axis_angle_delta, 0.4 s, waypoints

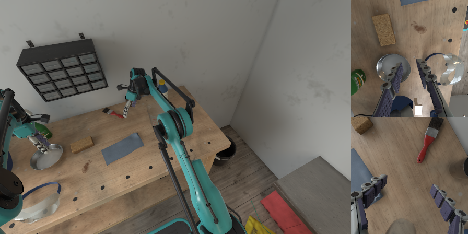R 789 -68 97, 8 35 -93, 77 -61 -16, 101. L 633 326 182, -5 -2 -100, -98 -17 6, 35. Camera 49 -33 786, 61 -29 -74, -42 -91 0

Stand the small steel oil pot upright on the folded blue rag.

right position: 5.9 -1.4 0.8; rotation: 0.07 -0.38 -0.92 29.5; gripper: 10.8
left position: -0.2 3.4 2.0; rotation: 0.37 -0.93 0.00 3.2
